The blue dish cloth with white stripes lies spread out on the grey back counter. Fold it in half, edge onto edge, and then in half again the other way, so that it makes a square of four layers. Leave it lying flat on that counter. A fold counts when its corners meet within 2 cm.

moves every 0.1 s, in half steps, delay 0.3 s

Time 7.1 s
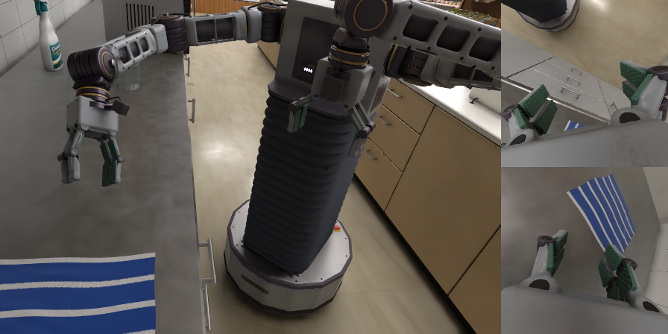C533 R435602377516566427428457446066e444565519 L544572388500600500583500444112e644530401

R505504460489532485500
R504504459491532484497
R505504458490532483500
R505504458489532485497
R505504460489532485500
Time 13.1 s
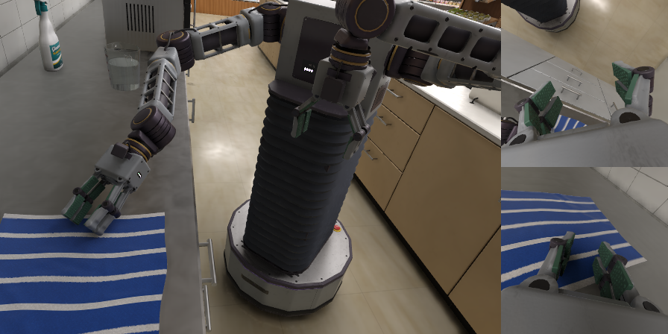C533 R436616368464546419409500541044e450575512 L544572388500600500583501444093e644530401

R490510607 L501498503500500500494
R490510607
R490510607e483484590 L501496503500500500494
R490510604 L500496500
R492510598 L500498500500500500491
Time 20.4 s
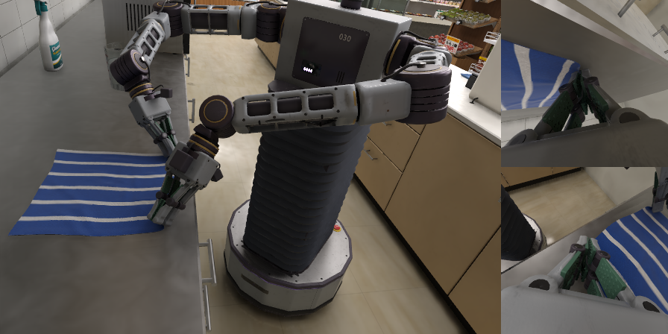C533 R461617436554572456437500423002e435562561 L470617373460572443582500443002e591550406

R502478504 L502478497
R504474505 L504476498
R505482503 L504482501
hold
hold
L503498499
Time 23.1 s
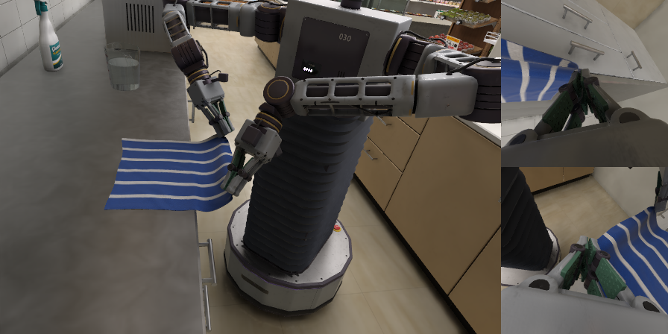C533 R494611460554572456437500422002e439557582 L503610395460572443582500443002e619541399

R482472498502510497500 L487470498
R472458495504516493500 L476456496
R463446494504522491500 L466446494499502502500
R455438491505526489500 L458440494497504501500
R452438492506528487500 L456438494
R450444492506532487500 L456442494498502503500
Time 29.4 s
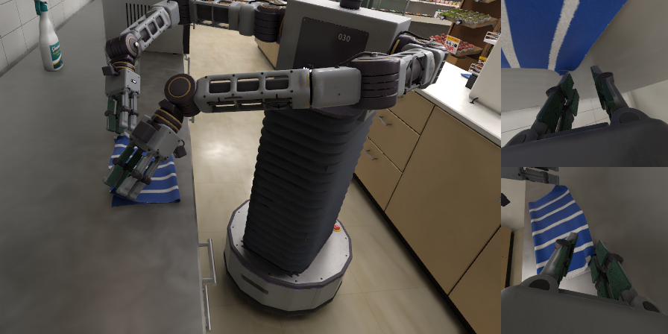C533 R425612451515568428416547527034e441556589 L447610386456566439581500441033e572551419

R503494499500500500503 L503492499499500502503
R503496499500500500503
hold
R503496502
R503496502
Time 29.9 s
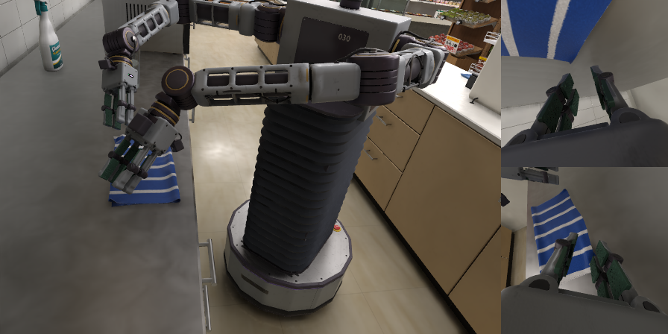C533 R423608451515568428416547527037e441555589 L445606386456566439581500441036e571549420

hold
hold
R503494499501500503503 L503502509500500500486
R501492498501498506505 L504508519500500500473
R501488498503498509500 L504516529
R500484500504498512500 L503522531
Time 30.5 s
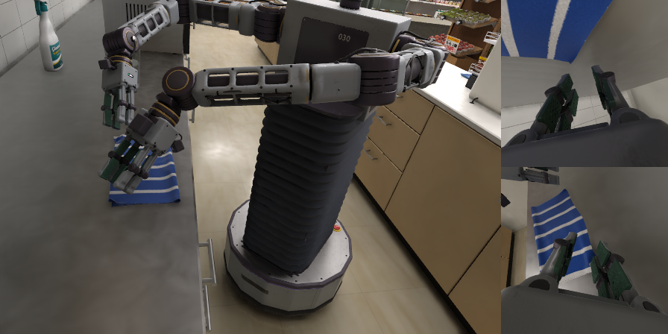C533 R423608451515568428416547527037e441555589 L445606386455565439581500441037e571550420

R501482498503496514500 L501526520
R498482499503496514500 L497526501
R498486499503494514500 L491518484
R501492498503494514500 L487508472
R501494498504496515500 L483500464
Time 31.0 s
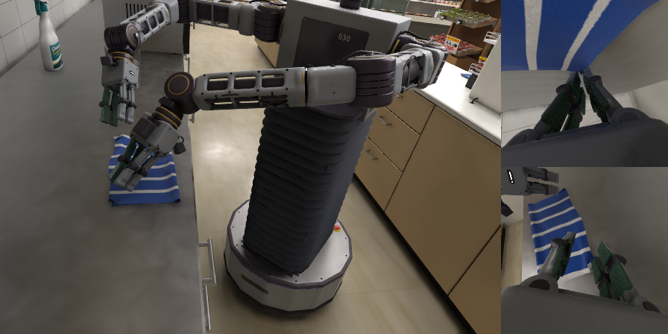C533 R423605450510570430411539526042e441555589 L445612392456565439581500441009e570551421

R499496497504496515500 L484494467500500500504
R498496499504496515500 L490480479
R500496500504496515500 L496464492502498501507
R501496498503496514500 L503458509506494506500
R503496499502496511500 L509464526512488508505
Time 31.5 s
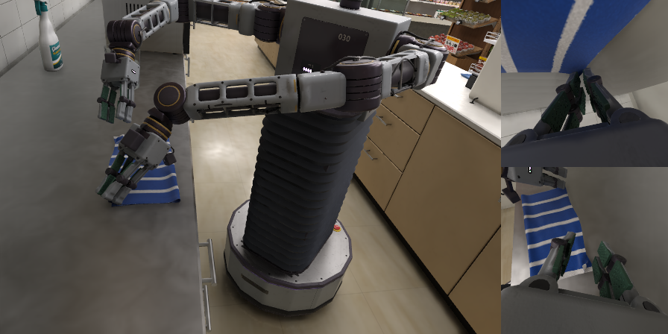C533 R422604450504574432406525523042e440554587 L441615384456566439581500441011e565556425

R503498499 L509472533517480511500
R503496499501498506500 L507480536522476515505
R500498500 L506484541523476516500
R502496501501500503500 L507484539524476514505
R503496499501500503500 L507484539524474514500
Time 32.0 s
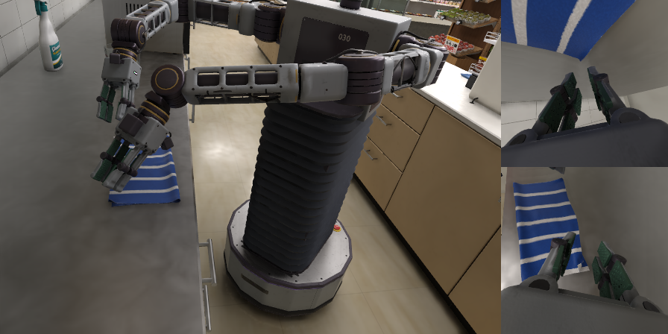C533 R421604449498575434403514520042e440554586 L441606389458569441587512452026e565552425

R503496499501498506500 L506486541523474516505
R502496501501498506500 L507484539523476516500
L507484539524476514503
R503496499501500503500 L506486538524476514500
R503498499501498506500 L505488539523474516500
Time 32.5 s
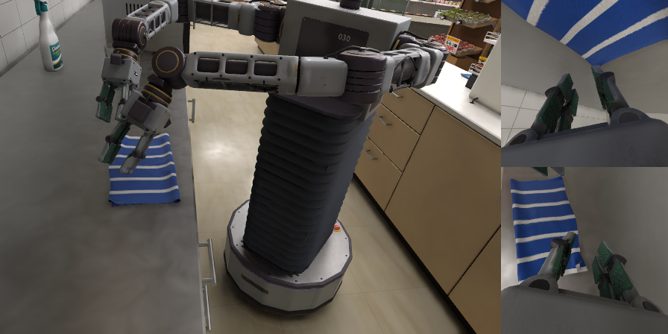C533 R421604449496576435402511519042e440554586 L442603399461575447592531476039e565551425

L507492539523474516500
R502496501 L507496539523476513500
L507498539524476514500
R502496501501500503500 L506500541523476516500
L507500539523476516500
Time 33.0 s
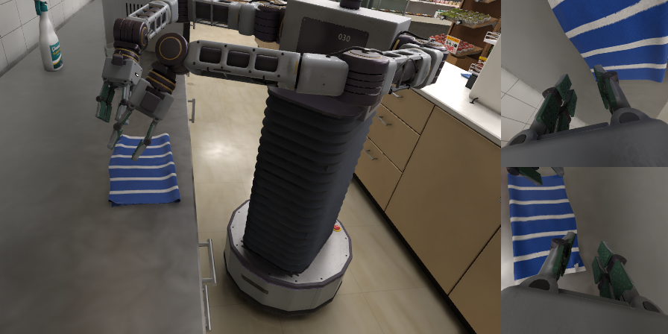C533 R421604449494576435402507518042e440554586 L443601410461581457588547510042e566552424

L506500538524476514500
R503496499 L506498538524474514500
R503496499501500503500 L506498541523474516500
L506500541523476516500
R503496499501498503500 L505500539523476516500
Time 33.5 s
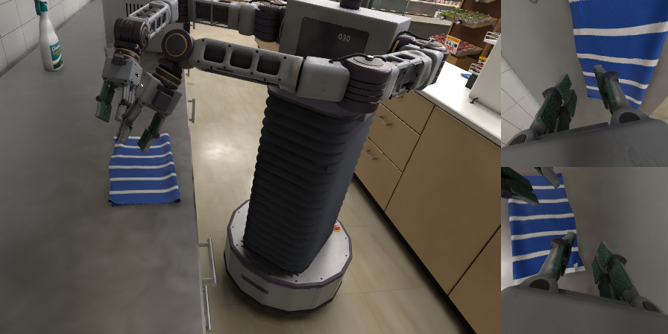C533 R421604449493576436402506518042e440554586 L444601420459584465576553538042e568554423

L506500538524476514500
R502496501 L506500538524476514500
L506498538523476516500
R502496501501500503500 L506498541523476516500
L506498541524476514500
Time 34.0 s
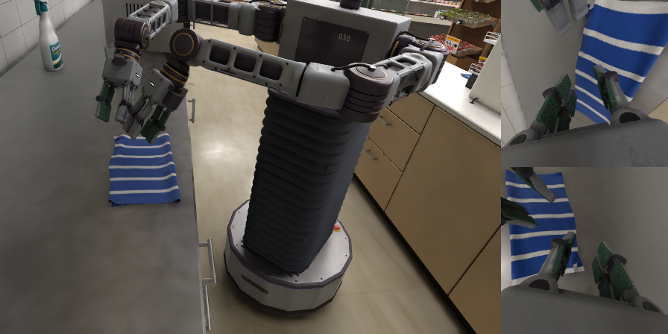C533 R421604449492576436401504517042e440554585 L445602431454585474556550566042e569559421

L507500539524476514500
L506500538522474515500
R503496499501500503500 L506498538522474515500
L506498541523476516500
L506498538523476516500
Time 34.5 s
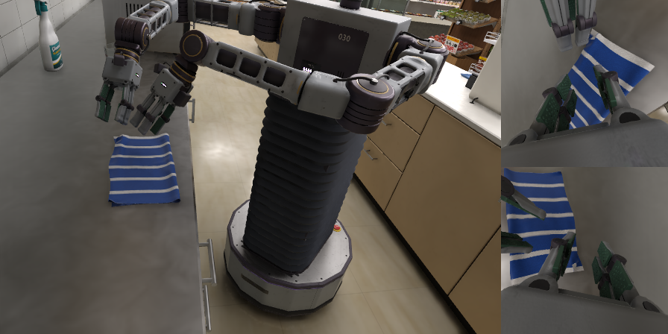C533 R420604449492577436401503517042e440554585 L446603442447583482529537588042e572566420

R502496501501498503500 L505500539524476514500
L505498539524476514500
L506498541523476516500
L506500538523476516500
L506498531518480512500
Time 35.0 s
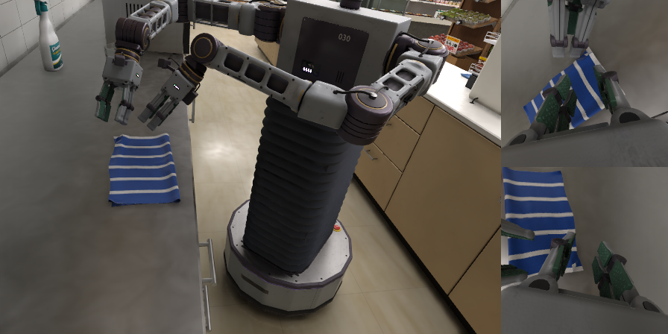C533 R420604449491577436401501516042e440554585 L446603452440579486504520598042e573572420

L504498522513486509500
R503498499501500503500 L504498512
hold
R504496501500500500500
hold
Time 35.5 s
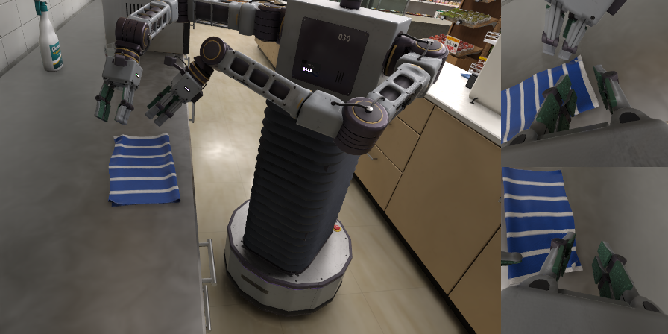C533 R420604449490577437401501516042e440554585 L447604461433573488483500598042e574579422

hold
R512502501500500500489 L511498498
R521508502500500500475 L522500496
R527512504 L531502494
R529512503500500500477 L534504492
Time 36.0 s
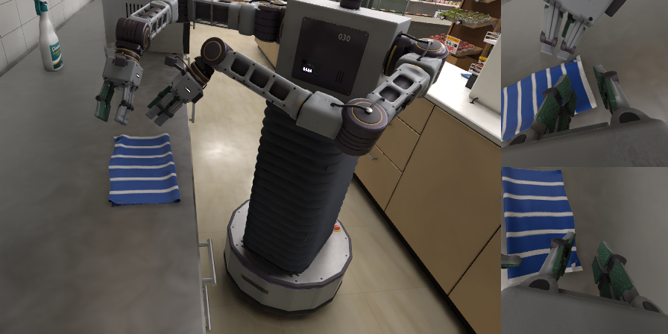C533 R421604449490577437401500516041e440554585 L448604461433573488483500599042e575579422

R532514502 L536506493
R532516502500500500492 L534506492
R525520502 L528502495
R516524501500500500507 L518500498
R507526500
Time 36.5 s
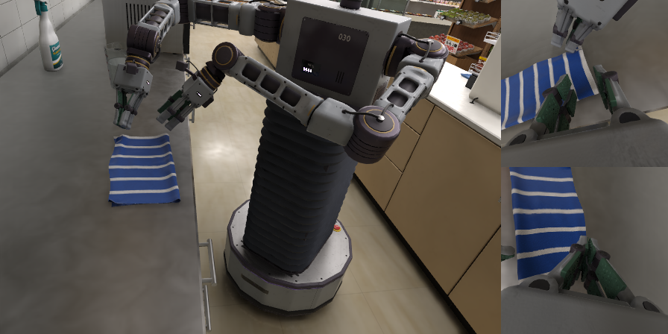C533 R428609449490577437401500516000e440555586 L456605459433573488483500599042e580581418

R502526501500500500516 L503498499
R496516502 L503496499
R491504503499500502517
R488498504
R488498504500500500518
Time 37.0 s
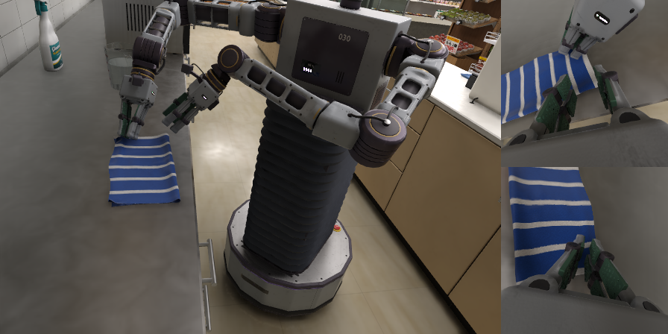C533 R430616449490577437401501516016e440556585 L458606458433573488483500599042e584582416

R489498502
R489496502500500500515
R488494504
R489488502500500500496
R490472500
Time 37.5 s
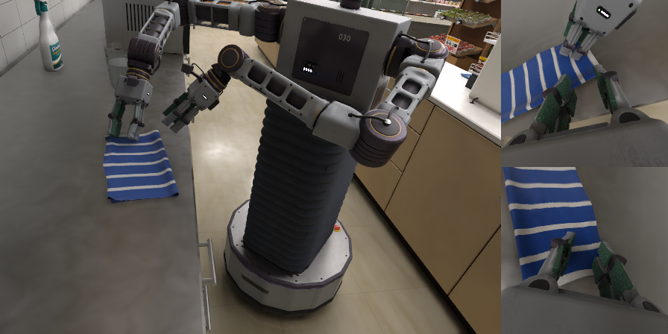C533 R426617450490577436401500516045e440556586 L459606458433573488483500599042e584582416

R488454499500500500493
R487450498
R488458497
R492474497
hold
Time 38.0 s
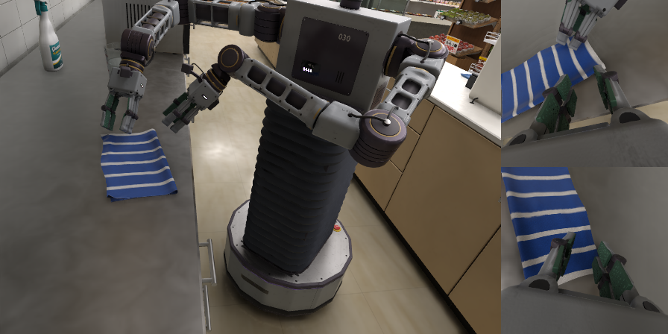C533 R422610450490577436401501516042e440556587 L459606458433573488483500599042e584582416

hold
hold
R504500501501500503491
R503504502501498506477
R505508503501498506500
R505510503500498507474
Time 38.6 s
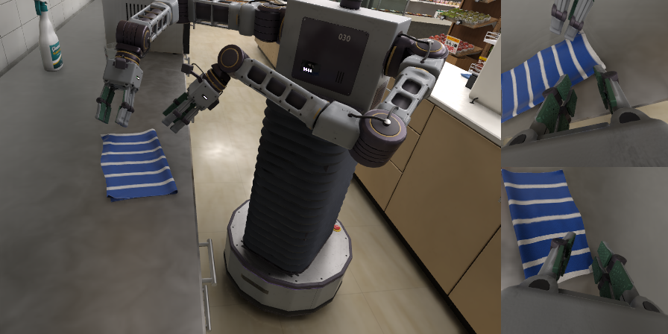C533 R420606450490577437401500516042e440555586 L459606458433573488483500599042e584582416

R505512503500496510500
R505512503502496508490
R505514503502496508500
R505518503e496496495
R503522502501500503500 Le496508507
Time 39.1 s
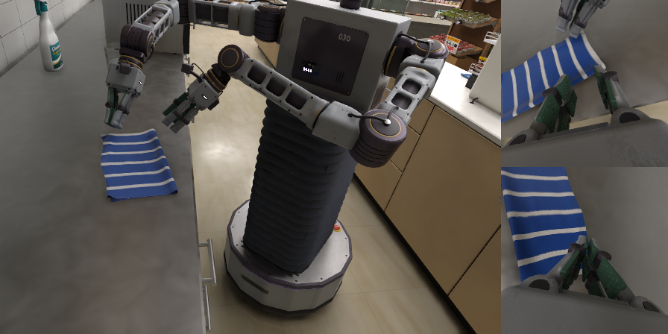C533 R421609450487576437401494513005e440555587 L459606458433573488483500599042e584582416

R502522501
R503520502
R502512501
hold
hold
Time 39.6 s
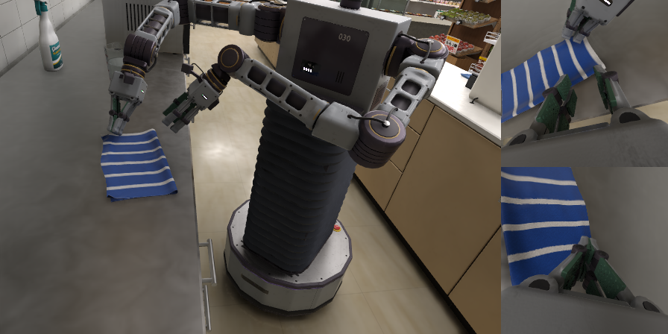C533 R421616451485576437401490512000e440556586 L459606458433573488483500599042e584583417

hold
R502502501500500500510
R496502502500500500520
R493502503
R493504503502500501516
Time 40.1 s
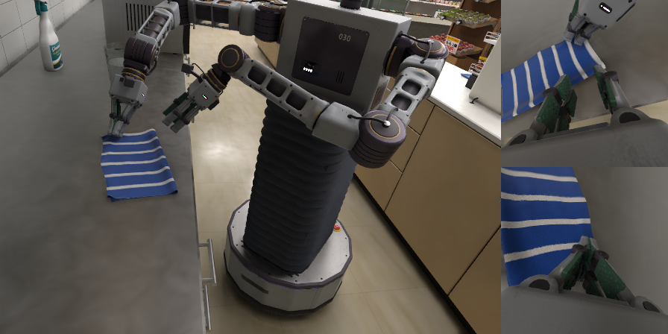C533 R421617451485576437401490512000e440556586 L459606458433573488483500599042e584583417

R489504502502500501500
R489504502500500500513
R488504504
R491504503502500501504
R492502504
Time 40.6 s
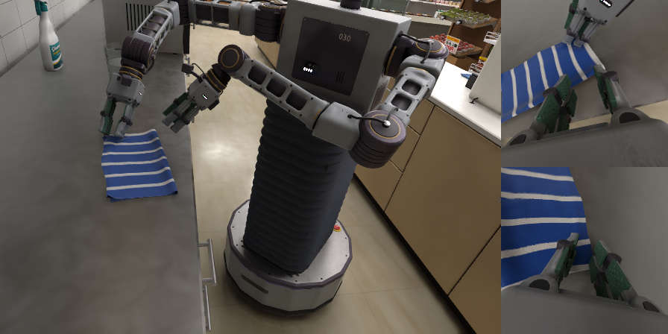C533 R418616451485576437401490512033e440556586 L459606458433573488483500599042e584583417

R495498504
R496488502
R497476501501500498497
R491460499499496494496
R482450498498494489500
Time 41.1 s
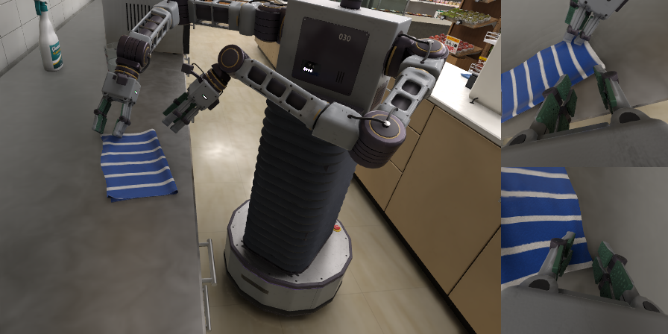C533 R416616451485576437401490512043e440556586 L459606458433573488483500599042e584583417

R477452494499494487500
R480462494501494488500
R489478498500496493500
hold
R504496501499500502503
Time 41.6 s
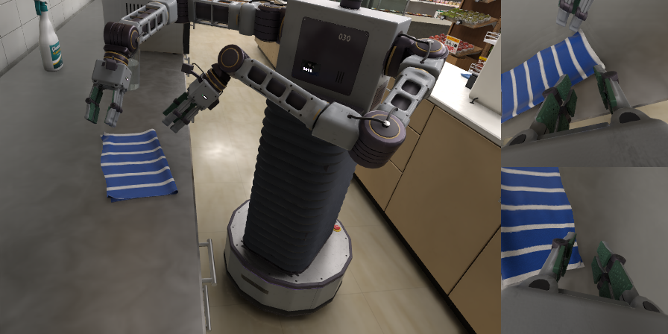C533 R411607451492577436400497508040e440554585 L459606458433573488483500599042e584583417

hold
hold
R502498501
hold
hold
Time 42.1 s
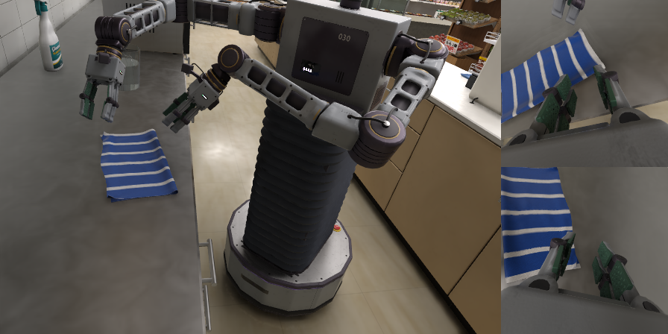C533 R410604450496577436400500506043e439554585 L459606458433573488483500599042e584583417

hold
R509500501500500500495 L488500507500498500500
R513506502500500500489 L473506511500496500500
R517516504 L456510519500494500500
R521520505500500500494 L444514522499492502500
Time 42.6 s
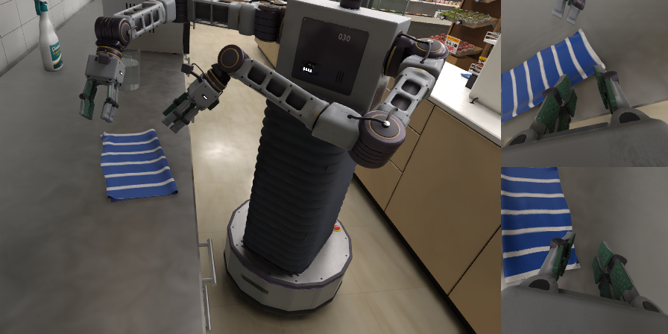C533 R410605451496577436400500506043e439554585 L458606458433573488483500598042e584583417

R525520502 L440514525499490502500
R524520504 L444514522502492501500
R515520503 L458514515501494503500
R506520502 L474516506499496502500
R500520500 L486518500
